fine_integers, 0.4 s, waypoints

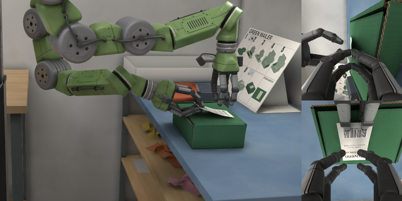R 610 -22 127, 4 0 -100, -5 100 -1, 25, tips 19 -21 147, 18 20 147, -18 20 147, -18 -20 147. L 530 -16 105, 95 4 -30, -30 -1 -95, 0, tips 19 4 146, 18 -6 146, -18 -4 146, -18 5 146. Base. Camera 162 -1470 531, 15 95 -27, 99 -14 5
60971,-2215,12695,-746,31011,-76,2501,1862,-2056,14661,1842,2045,14673,-1842,2007,14657,-1842,-1992,14684,53047,-1582,10493,-14560,13959,-10223,0,1892,370,14596,1842,-566,14640,-1842,-425,14590,-1842,521,14558,0,0,0

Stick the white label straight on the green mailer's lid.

60345,-1204,8901,-732,30980,26,2524,1861,-2049,14662,1842,2081,14696,-1842,2052,14687,-1842,-2076,14710,53022,-1604,10533,-14557,13977,-10211,0,1874,-2654,12435,1842,3732,11182,-1842,3715,11247,-1842,-3328,11462,6,-8,-1
